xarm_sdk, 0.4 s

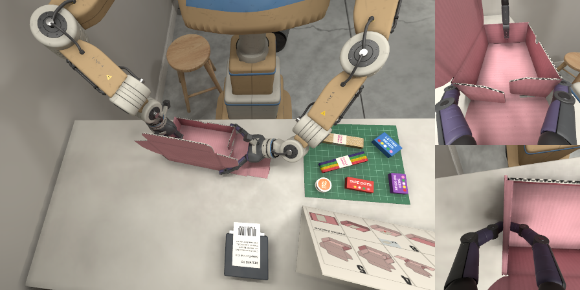R 379 -278 833, 0 -1 -100, 15 99 -1, 2, tips 0 -11 143, 0 7 143. L 411 -77 839, -14 -88 -45, -99 15 0, 126, tips 0 85 140, 0 -87 139. Base. Camera 659 20 1573, -33 -16 -93, -8 99 -15
right.set_servo_cartesian([379.4, -277.7, 833.3, -179.4, -0.1, 171.4])
right.set_gripper_position(15)
right.move_thumb(0.0, -11.3, 143.4)
right.move_index(0.0, 7.5, 142.9)
left.set_servo_cartesian([411.1, -77.2, 838.6, -179.7, -63.1, -99.1])
left.set_gripper_position(850)
left.move_thumb(0.0, 84.7, 140.1)
left.move_index(0.0, -87.1, 138.5)
base.move(0.0, 0.0, 0.0)

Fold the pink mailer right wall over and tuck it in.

right.set_servo_cartesian([379.2, -274.3, 825.6, -175.7, -0.4, 171.3])
right.set_gripper_position(0)
right.move_thumb(0.0, 13.8, 129.2)
right.move_index(0.0, -26.4, 119.9)
left.set_servo_cartesian([411.1, -78.4, 838.4, -179.8, -63.1, -99.0])
left.move_thumb(0.0, 84.1, 140.6)
left.move_index(0.0, -85.7, 139.4)
base.move(0.0, 0.1, 0.0)
